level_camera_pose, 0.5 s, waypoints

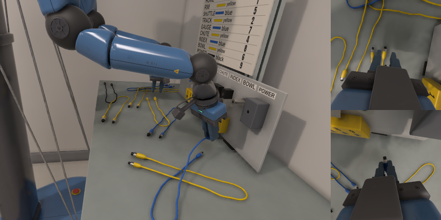R 175 285 539, 35 91 24, 57 0 -82, 13. L -10 301 1000, -8 91 42, 98 0 18, 28. Base. Camera 362, 4 38 92, 99 -12 0
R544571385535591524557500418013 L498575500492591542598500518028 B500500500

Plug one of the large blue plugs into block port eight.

R542565411542590512528500404000
